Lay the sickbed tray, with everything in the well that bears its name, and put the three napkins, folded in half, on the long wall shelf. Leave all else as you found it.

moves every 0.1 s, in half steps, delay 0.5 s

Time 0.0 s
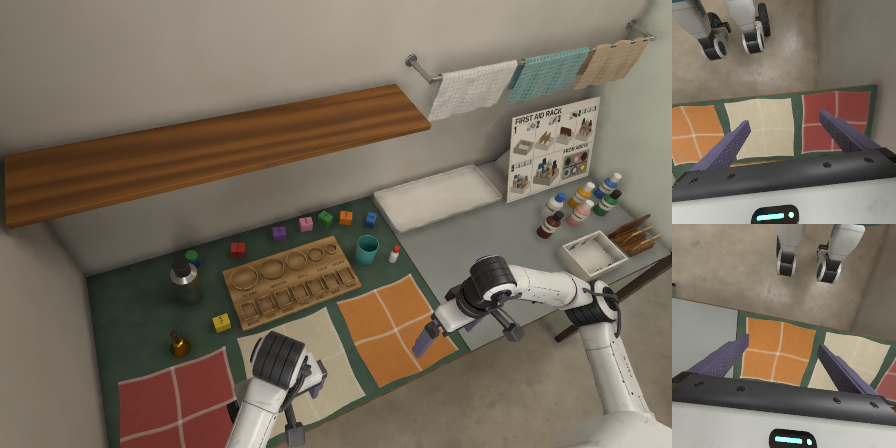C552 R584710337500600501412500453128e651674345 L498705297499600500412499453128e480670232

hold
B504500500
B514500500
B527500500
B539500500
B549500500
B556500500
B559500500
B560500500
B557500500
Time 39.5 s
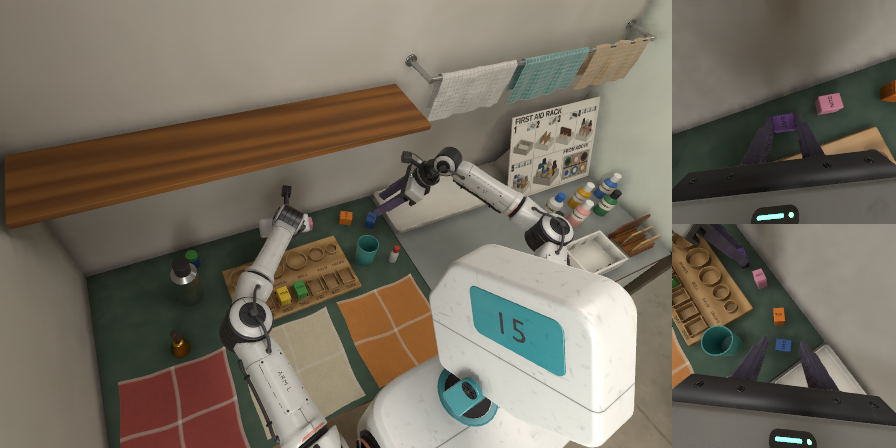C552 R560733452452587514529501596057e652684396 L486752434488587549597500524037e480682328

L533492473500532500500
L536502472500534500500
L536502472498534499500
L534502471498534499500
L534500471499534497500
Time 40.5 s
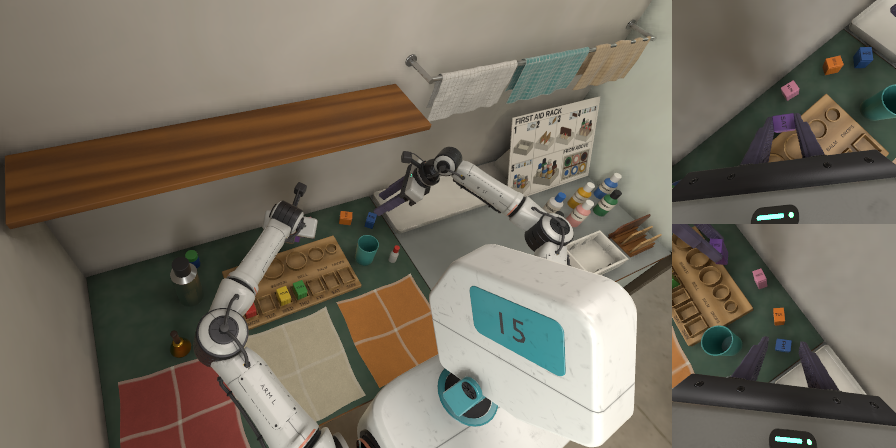C552 R560733452452587514529501596057e652684396 L499738423508587549599500483037e470676318

L535502470500534500500
L533502469500532500500
L534500467498532499500e496504495
L532500466498534499500e498502496
L533502469500534500500
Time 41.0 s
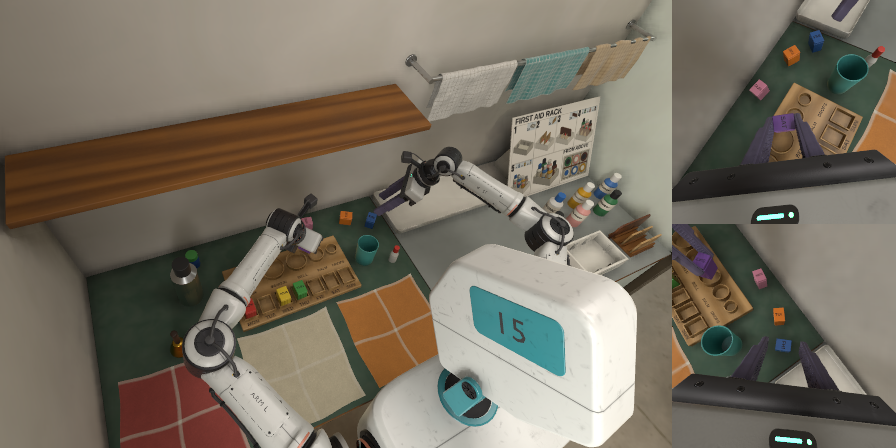C552 R560733452452587514529501596057e652684396 L509738414524587544588500453037e466679314

L533502469500534500500
L533502469500532500500
L530512469498528499500
L525522471498522499500
L515526479500514500500
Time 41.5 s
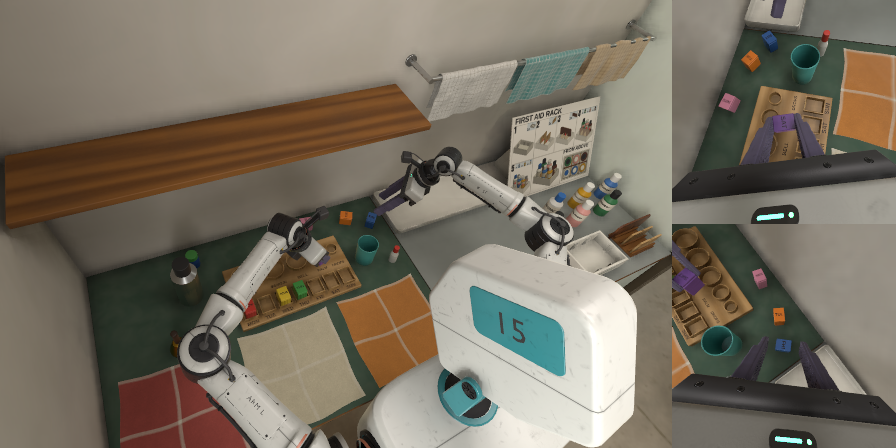C552 R560733451452587514529501596057e652684396 L518738405537587534568500427037e465681313

L507524488
L503516495
hold
hold
hold
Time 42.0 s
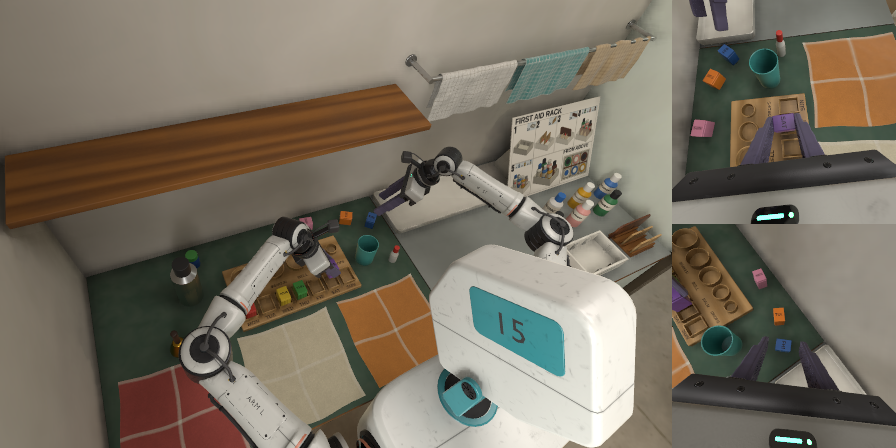C552 R560733452452587514529501596057e652684396 L527741397545587522545499411037e465685313

L497506501
L496512500
L497516501
L500516500
L500516500
L500516500
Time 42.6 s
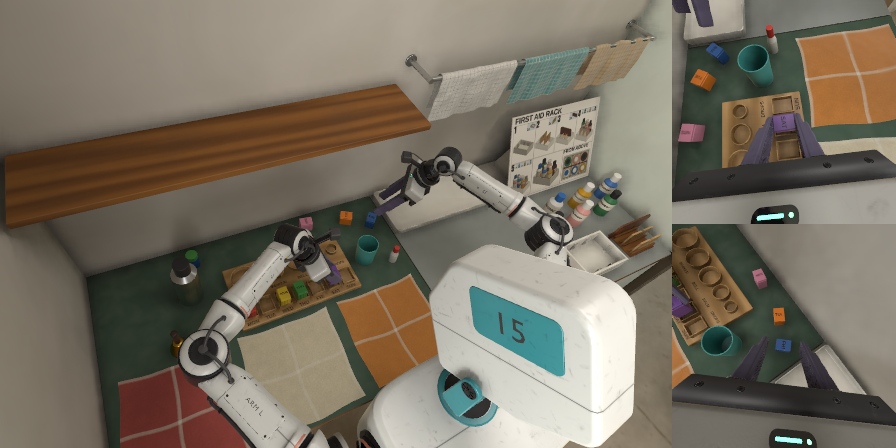C552 R560733451452587514529501596057e652684396 L528744395545587521543500410037e464687313

hold
L500502500
hold
hold
L500500500500500500515
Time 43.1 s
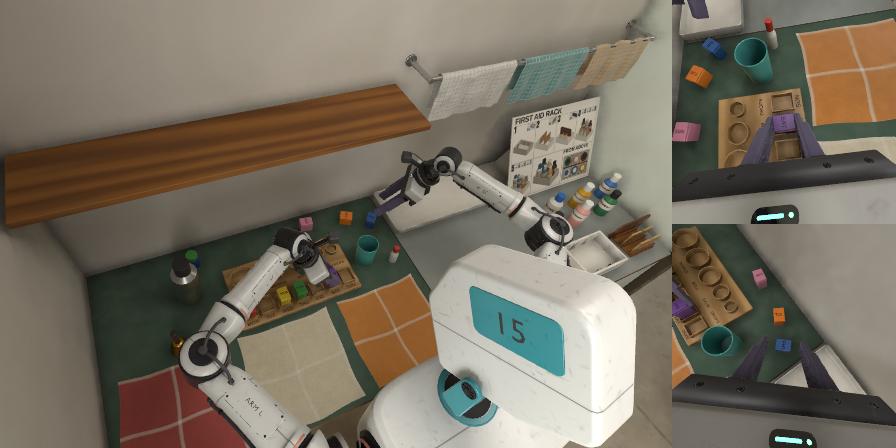C552 R560733451452587514529501596057e652684396 L528748395545587521543500410037e464689313

hold
hold
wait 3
L500500500
hold
hold
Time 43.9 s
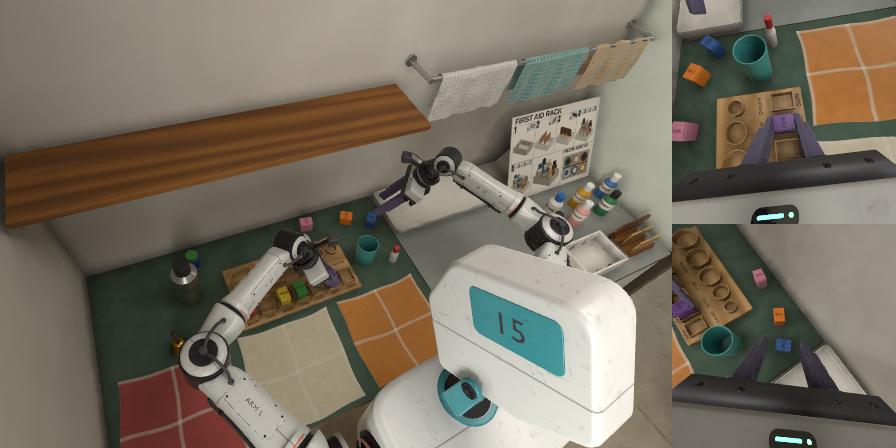C552 R560733452452587514529501596057e652684396 L527749395545587521543500410043e464689313

L500486500
L499470502500500500504
L496456500500498500500
L488448497500494500503
L466448491500484500500
L443456482501474498500
L432464477501468498500
L429470478501468498500e468478438
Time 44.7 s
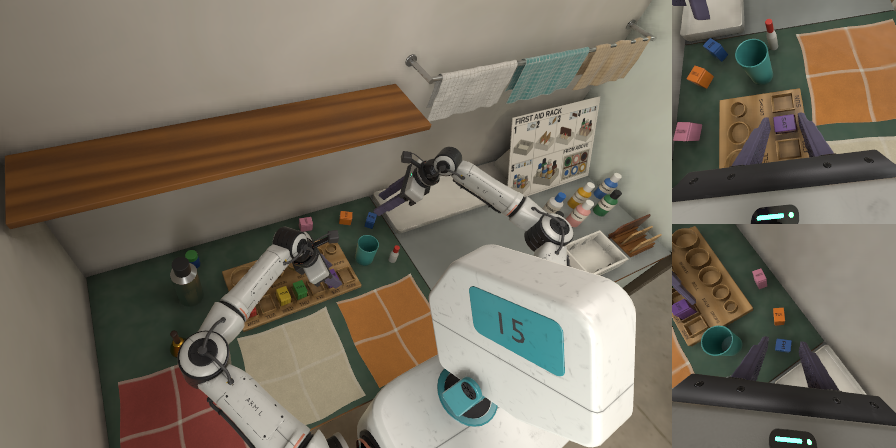C552 R560733452452587514529501596057e652684396 L527746395545587522543500410052e464688313

L426472479499468497500
L426470479499466497500
L426472479501466498500
L426472479503466499503
L426472479500466500500
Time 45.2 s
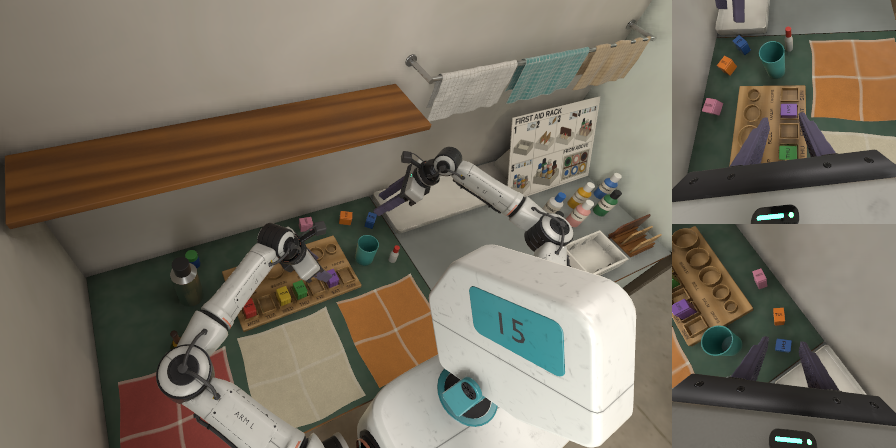C552 R560733451452587514528501596057e652684396 L516733392541586530560500420055e458682302

L426472479500466500504
L428474480501466498500
L428478480503466499500
L432480482502468501500
L435482484500468500500e498492468
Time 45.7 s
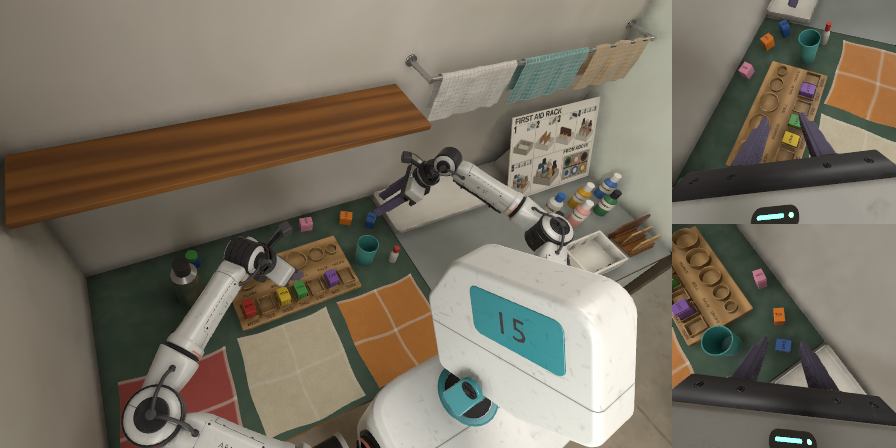C552 R560733451452587514528501596057e652684396 L495725386530585544582500443055e451678285

L437486485500466500504e500492474
R500502500 L438490486502466501500e500494474
R497512501 L439492489502466501500
R495526501 L441492490502466501500
R491538504 L442494488500466500500
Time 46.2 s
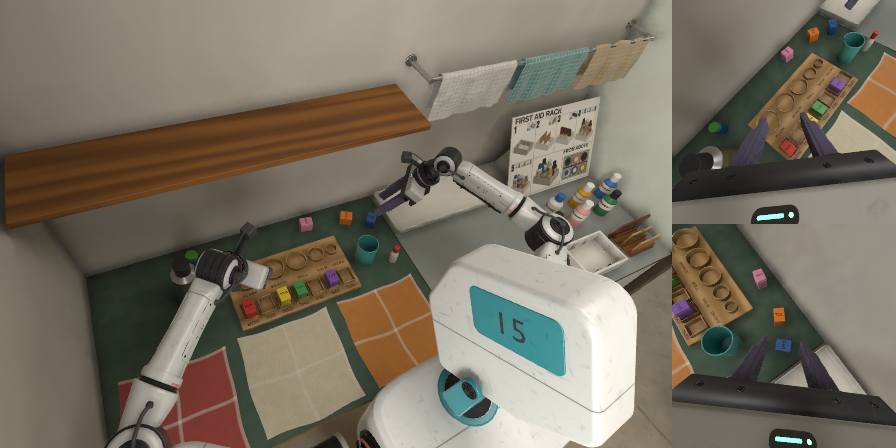C552 R560733451452587514529501596057e652684396 L475718380515584552596500473059e449677272

R490546505 L442492488502466501500
R490546505 L442492488502466501503
R493544503 L443492489502466501500
R493540503 L446492488502468501500
R496538502 L453494488500472500500
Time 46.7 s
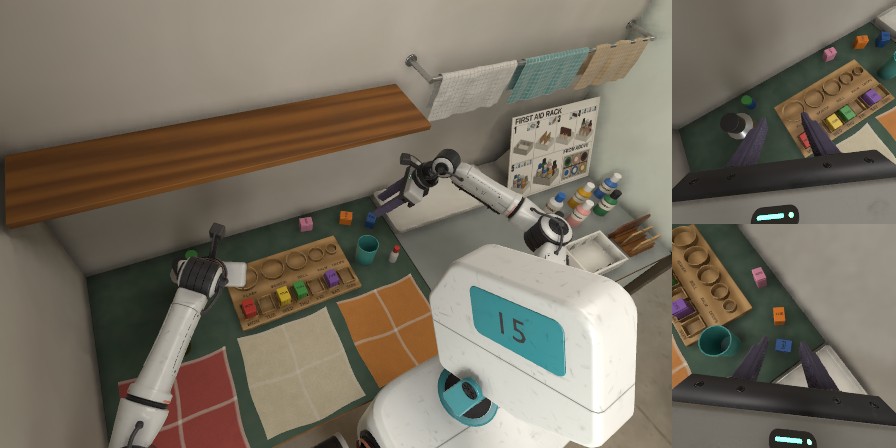C552 R559736452452587514529501596057e651685396 L458715376497583556600500505063e449676266

R497532501 L466496491500480500495
R497524501 L480498495499488502500
R499512502 L489498498
R500504500 L497500501502498501505
L500500500
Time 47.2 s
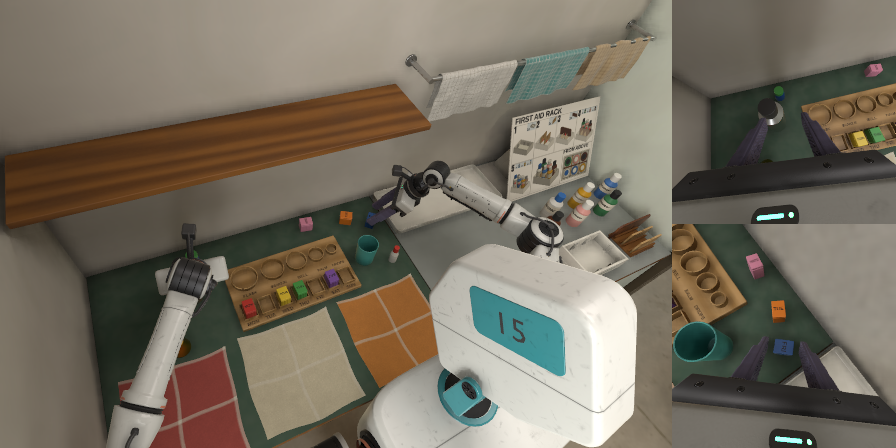C552 R557748453452587513529501596057e649690397 L442713372480582553593499537066e449676264

L500500500500500500500
L500500500
R500500500500500500475
hold
hold
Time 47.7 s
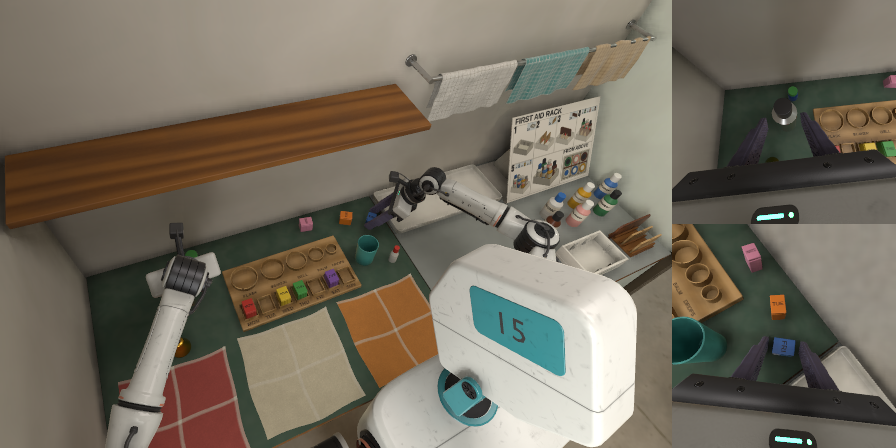C552 R556753453452587514528501596057e649693397 L437712371473582551588500547061e449675264

hold
hold
hold
R500500500500500500494
hold
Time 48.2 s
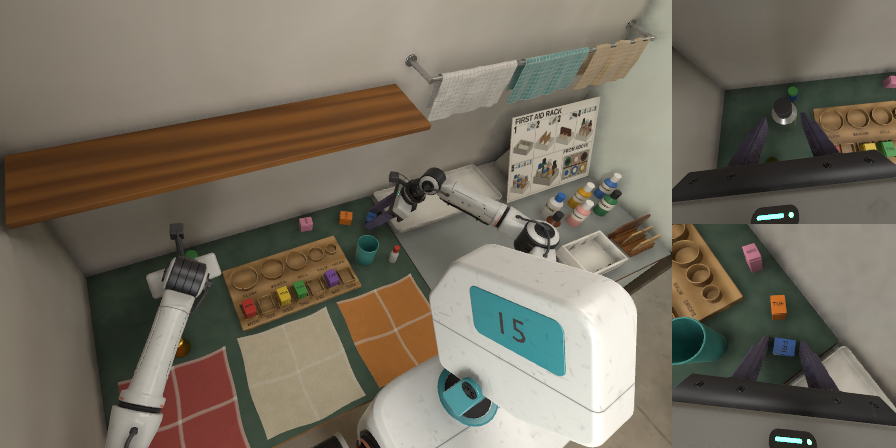C552 R556753453452587514529501596049e649693397 L437713371473582551588500547061e449676264

hold
R499486502
R497470501
R497452501
R496440500
R484436492501496498500e488466500
R468440480501490498500
R446458462500484500500
R428476449500478500500
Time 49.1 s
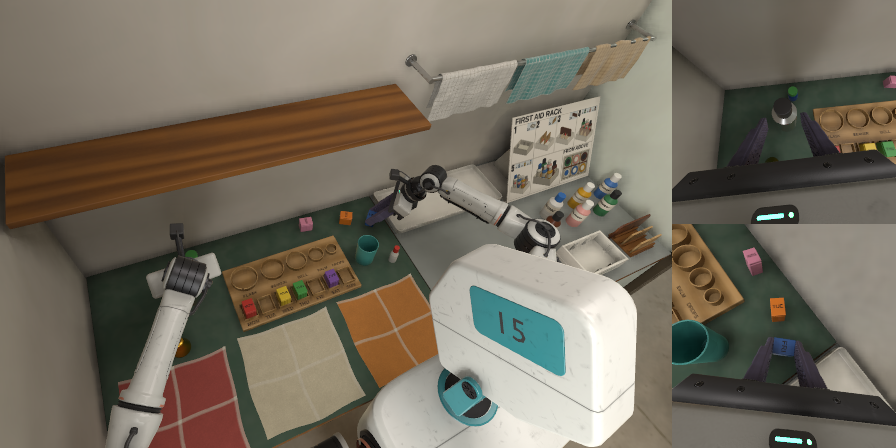C552 R556750453452587514529501596037e648691397 L437713371473582551588500547061e449676264

R421486442500474500500
R418490438499472502500
R424496433499470502500
R431500425500470500500
R442504415500472500500
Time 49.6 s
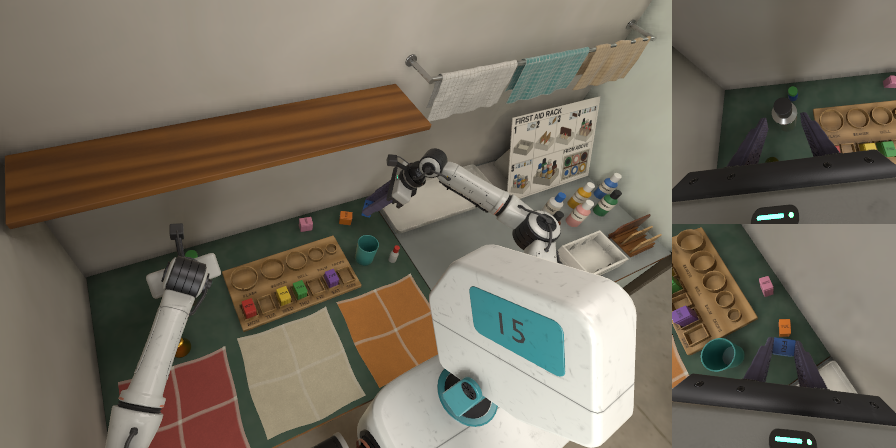C552 R549735448452587511522500598037e643684398 L437713371473582551588500547061e449676264

R453508408500472500500
R464512405499470502500
R471514405499470502500e484500500
R472514403499472502500e482500498 Le501492498
R476514405500472500500
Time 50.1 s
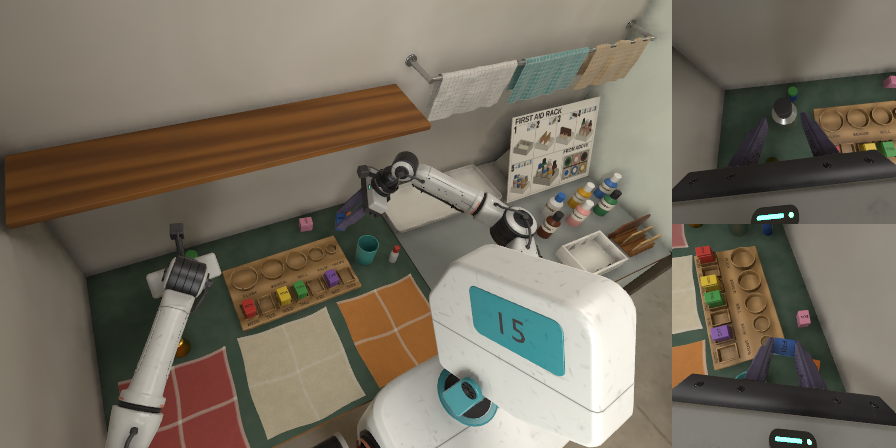C552 R526733427451587496492500600037e627684399 L437713371473582551588500547061e449676264

R481524420500478500500
R485536440498484499500
R494538464
R499528483
R501516494
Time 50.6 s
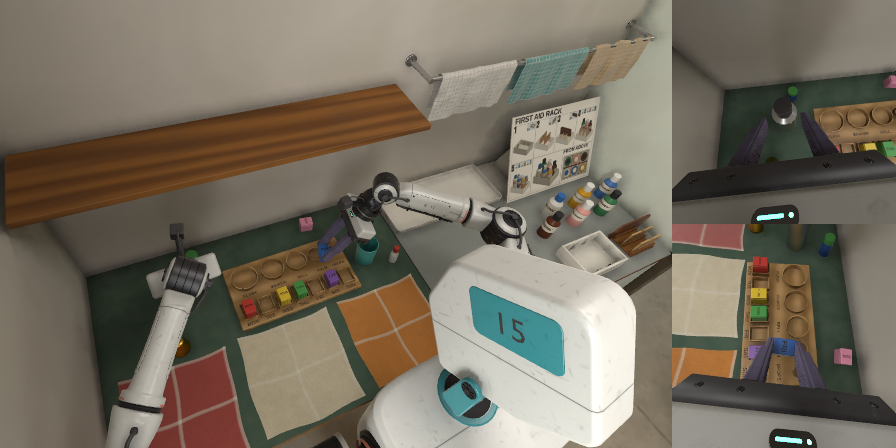C552 R517736401454587483465500594037e622685399 L437712371473582551588500547061e449675264

hold
hold
R499498502
R499500502
R500506500
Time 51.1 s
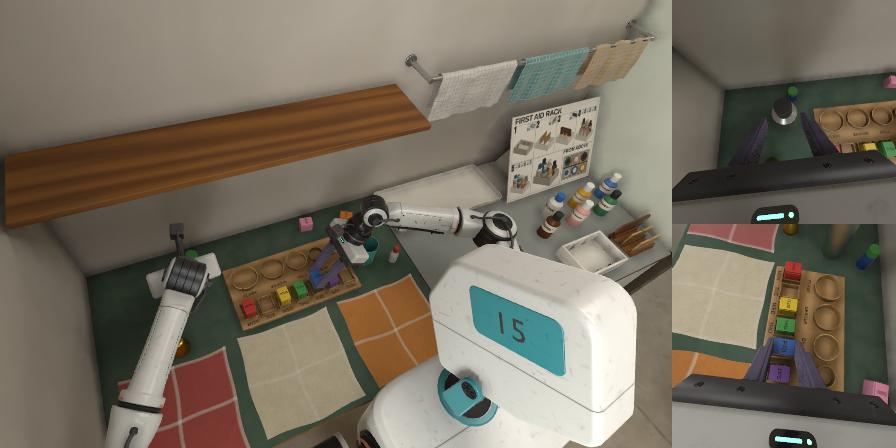C552 R514744389456587478456500590037e620689398 L437713371473582551588500547061e449675264

R500514500
R500516500
R499516502
R500516500
R500514500
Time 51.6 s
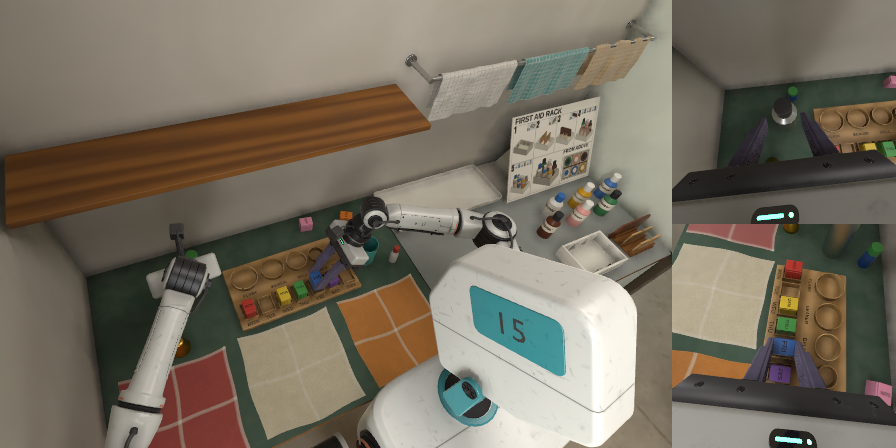C552 R514745389456587478456500590037e620689398 L437713371473582551588500547061e449675264

R500508500
hold
hold
R500500500500500500515
hold
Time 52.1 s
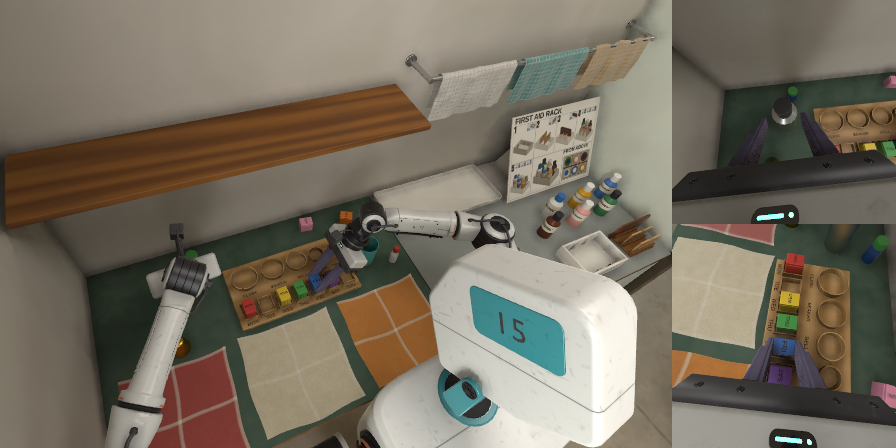C552 R514749389456587478456500590037e620691399 L437713371473582551588500547061e449675264

hold
hold
hold
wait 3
R500488500
R500472500500500500504
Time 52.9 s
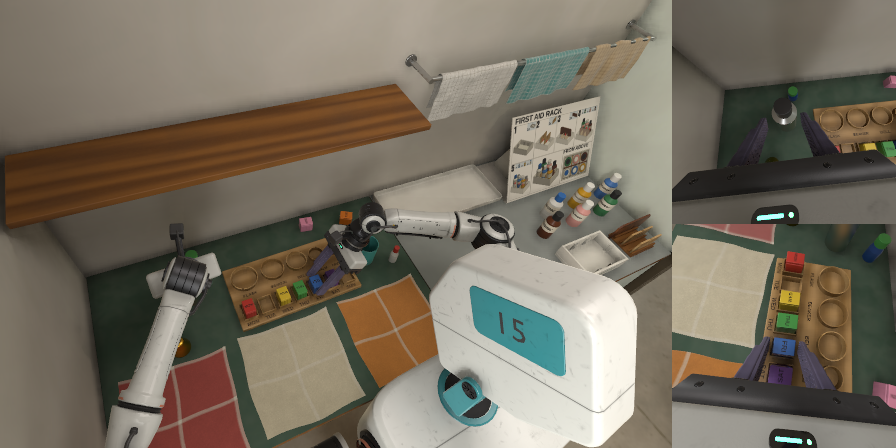C552 R514750389456587478456501590052e620692398 L437713371473582551588500547061e449675264

R502454501500502500500
R503448507500506500500
R503458518500518500500
R503474530500528500500
R505486538500532500500
R505492538500532500500
R506492536500532500500
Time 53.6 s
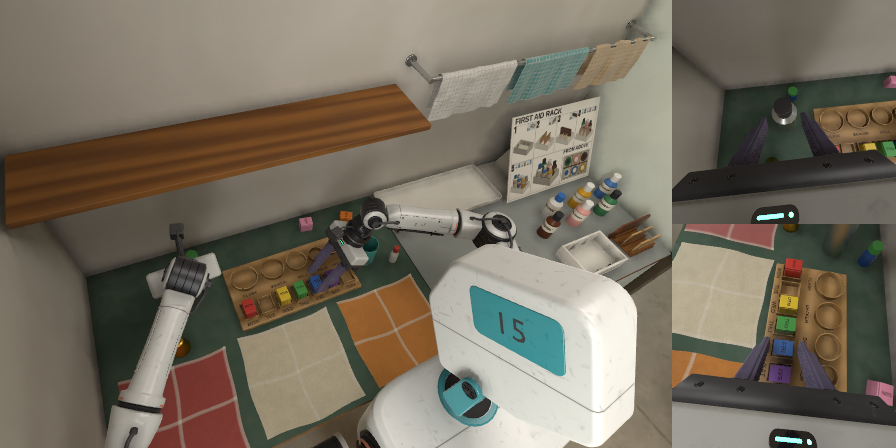C552 R514742389455587478457500590056e620687399 L437713371473582551588500547061e449675264

R506492536500534500500
R505492538500534500500
R505490538502532501500
R508490537500532500500
R509492536500534500500
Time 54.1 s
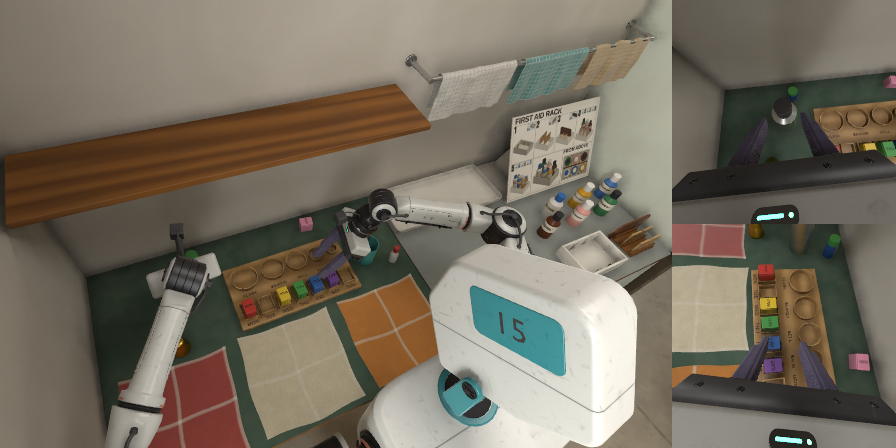C552 R515737397452587490480500598056e624684399 L437713371473582551588500547061e449675264

R509492538500534500500e502478497
R508492537501534498500
R508490537501534498500
R509492536500532500504
R509494536502532501500
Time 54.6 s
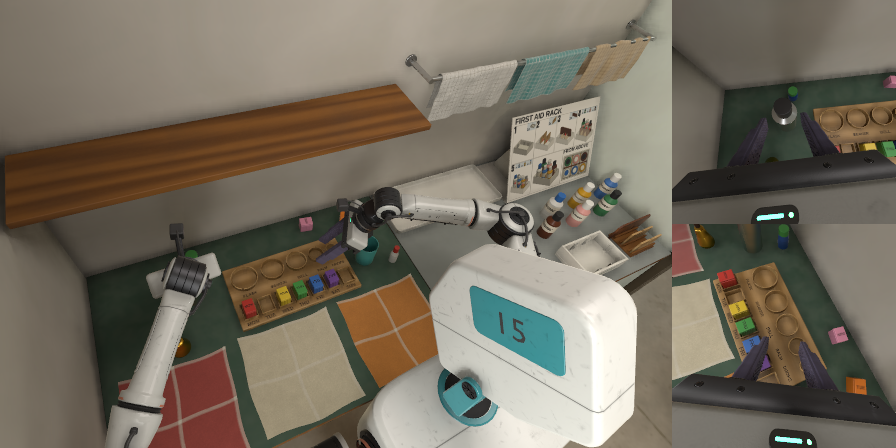C552 R517734408451587505512501599056e626680398 L437713371473582551588500547061e449675264

R511496535500534500500
R513498536500534500500
R513500536500532500497
R514504534501532498500
R517506534501534498500
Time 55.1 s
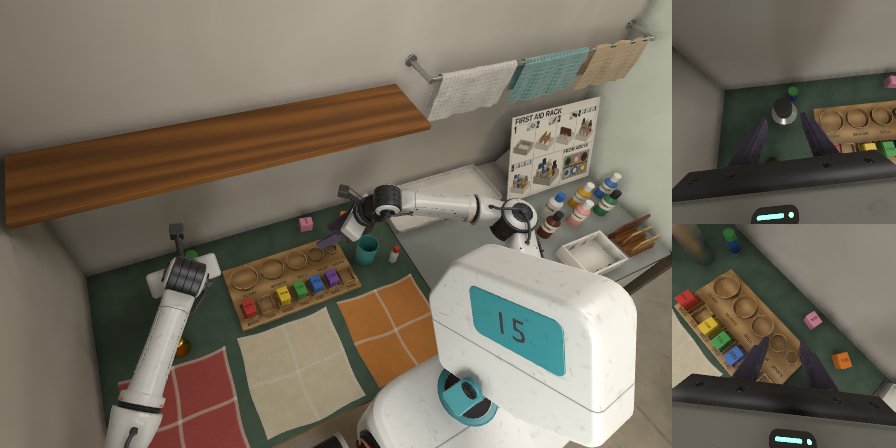C552 R520732419456587522546501589056e625675397 L437713371473582551588500547061e449675264

R518508532500534500500
R520510533502532501500
R520512533502532501500
R520510533500534500500
R520510533500534500500
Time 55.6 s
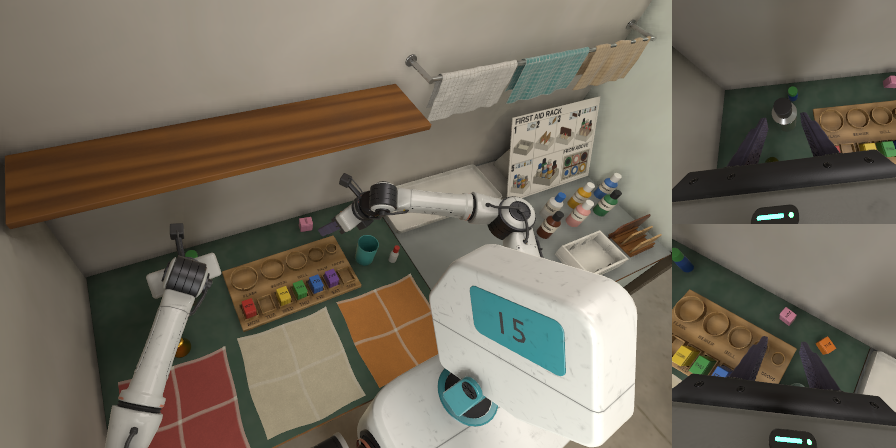C552 R523732428465587534570500572060e622673397 L437713371473582551588500547061e449675264

R521510531501532498500
R519510530501532498500
R519510530500534500500
R519510530500534500500
R518510532500532500500
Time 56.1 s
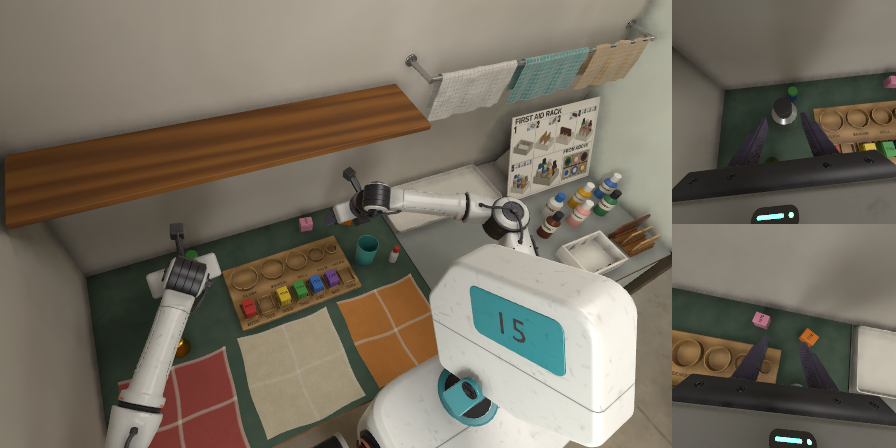C552 R528734438477587544589501545057e618673396 L437713371473582551588500547061e449675264

R519514530500532500500
R518522528500530500500
R513534522501520498500
R505542515503510499500
R501544510
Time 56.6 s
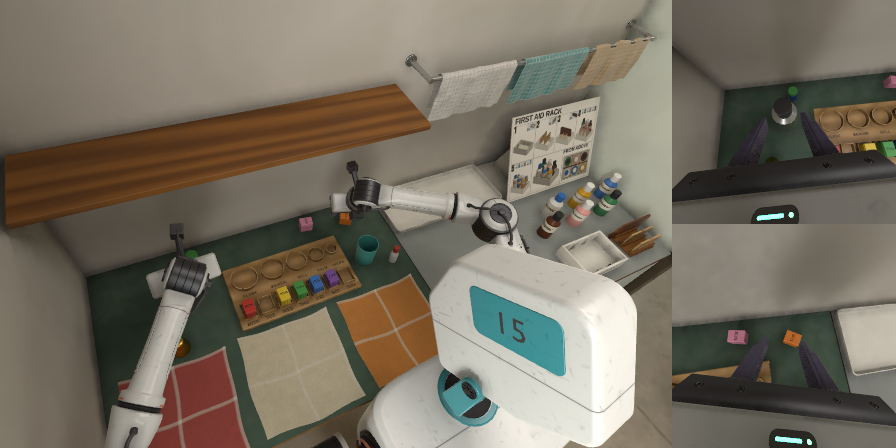C552 R534737446493587549599500515057e612674395 L437713371473582551588500547061e449675264

R500540507
R500534504
R501526503
R501516503e498500499
hold
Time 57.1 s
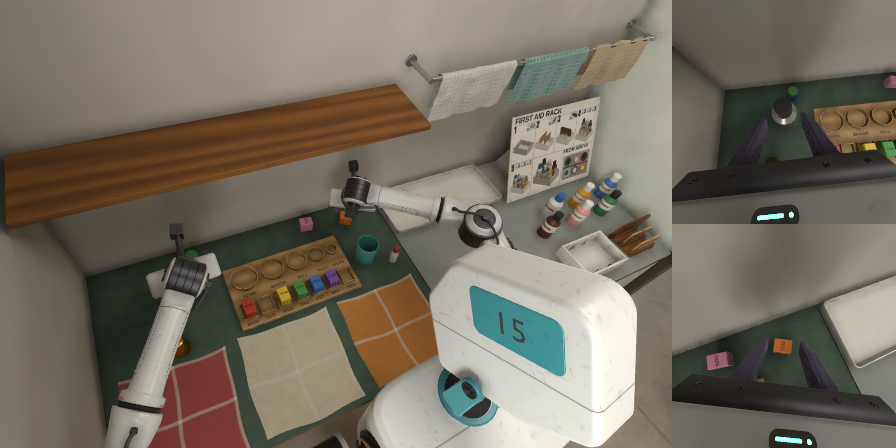C552 R538745453504587549600500492057e605679394 L437713371473582551588500547061e449675264

hold
hold
R501500498500500500475
hold
hold
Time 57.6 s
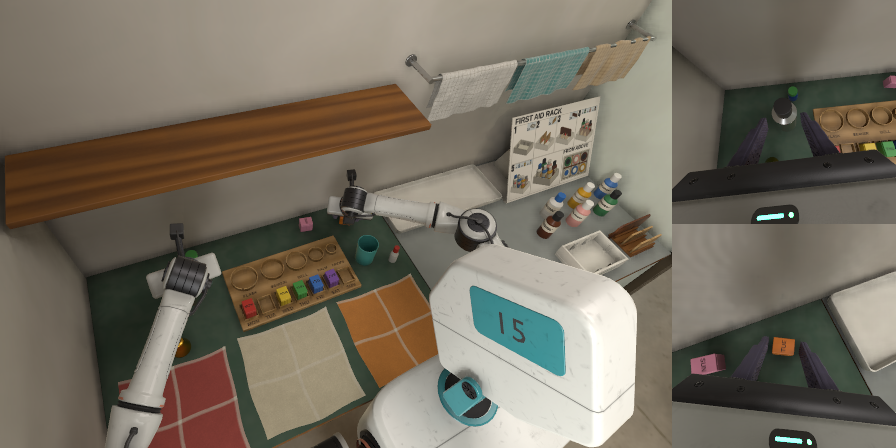C552 R538754455504587550600500492057e604683394 L437713371473582551588500547061e449675264

hold
hold
hold
R500500500500500500494
hold
hold
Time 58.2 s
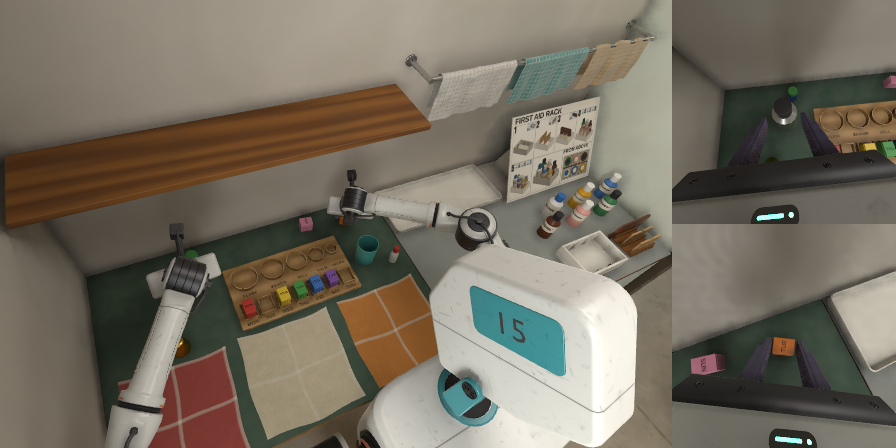C552 R538753454504587550600500492037e605682394 L437713371473582551588500547061e449675264

R500486500
R498470499
R499452497
R497440493
R491438485498492499500
R481444477498482499500
R475466468500476500500
R469490462500470500500
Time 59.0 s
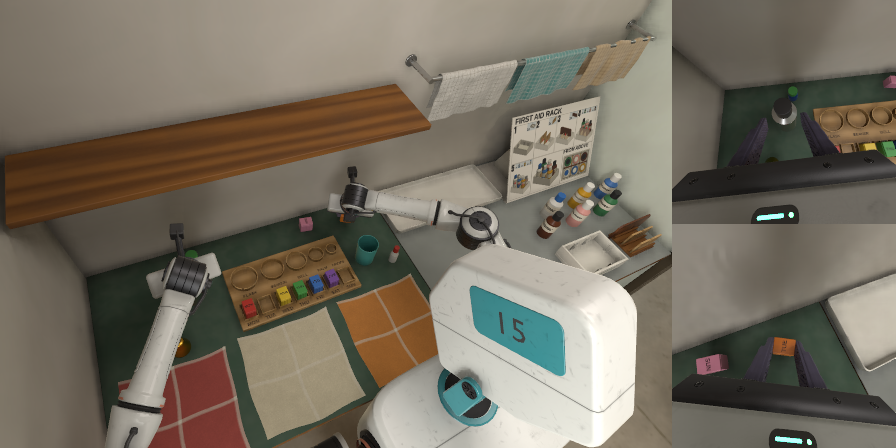C552 R538749454504587550600500492037e605681394 L437713371473582551588500547061e449675264

R466500460500466500500
R466500460499466502500
R467500459499466502500
R467500459498466499500
R465502458498466499500
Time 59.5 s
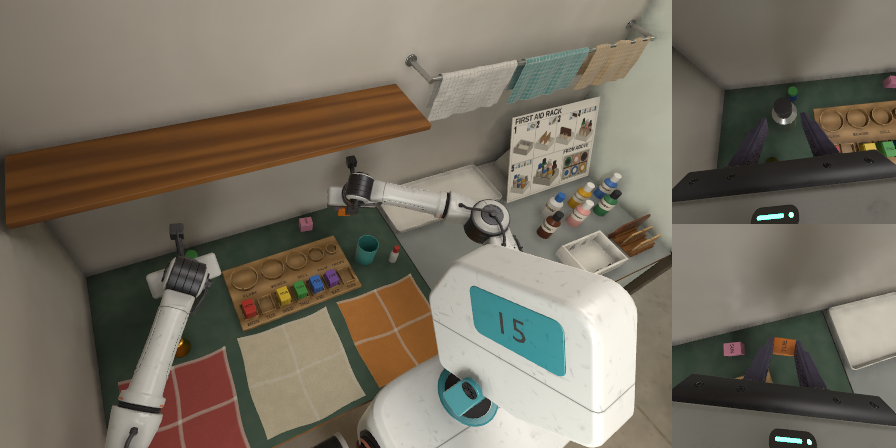C552 R533736448497587550600500507037e607673393 L437713371473582551588500547061e449675264

R463502457500466500500
R467500459500466500500
R467500459499466502500
R468502457499466502500
R468500457500468500500
